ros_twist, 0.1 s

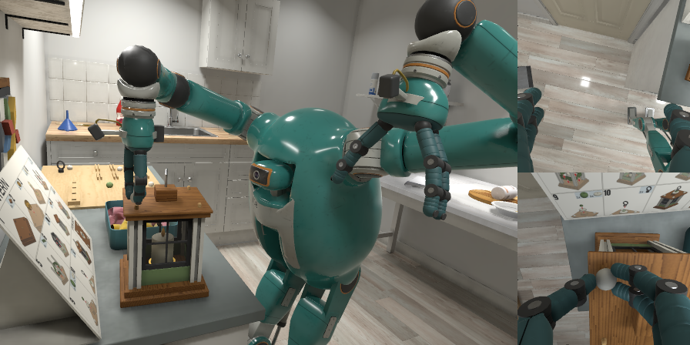R 524 65 234, 0 0 -100, -19 -98 0, 14, tips 0 -16 145, 12 16 147, -12 16 146. L 325 452 339, 30 0 -95, 0 -100 0, 126, tips 0 75 145, 12 -74 147, -12 -74 147. Base. Camera 738 708 451, -60 -77 -23, -80 59 10

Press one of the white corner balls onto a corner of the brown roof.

right_twist: {linear: {x: 0.003, y: 0.001, z: -0.005}, angular: {x: 0.00, y: 0.00, z: 0.00}}
right_gripper: {position: 0.000}
right_thumb: {thumb_x: 0.000, thumb_y: 0.000, thumb_z: 0.000}
right_index: {index_x: 0.000, index_y: 0.000, index_z: 0.000}
right_middle: {middle_x: 0.000, middle_y: 0.000, middle_z: 0.000}
left_twist: {linear: {x: 0.000, y: 0.000, z: 0.000}, angular: {x: 0.00, y: 0.00, z: 0.00}}
left_gripper: {position: 0.126}
left_thumb: {thumb_x: 0.000, thumb_y: 0.000, thumb_z: 0.000}
left_index: {index_x: 0.000, index_y: 0.000, index_z: 0.000}
left_middle: {middle_x: 0.000, middle_y: 0.000, middle_z: 0.000}
cmd_vel: {linear: {x: 0.000, y: 0.000}, angular: {z: 0.00}}
